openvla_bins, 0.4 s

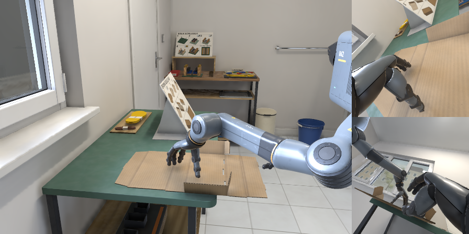R 332 158 1041, -87 38 -32, -28 -91 -30, 43, tips 17 17 123, 26 76 124, 6 77 125, -15 77 121. L 39 179 991, -2 95 32, 59 27 -76, 96, tips 17 13 122, 29 -106 123, 6 -107 125, -18 -107 121. Base. Camera 489, -1 -96 -29

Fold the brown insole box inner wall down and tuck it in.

117 152 116 119 122 140 101 128 128 128 128 128 128 128 128 128 128 128 128 112 132 114 129 177 143 254 128 128 128 128 128 128 128 128 128 128 128 128 128 128 128
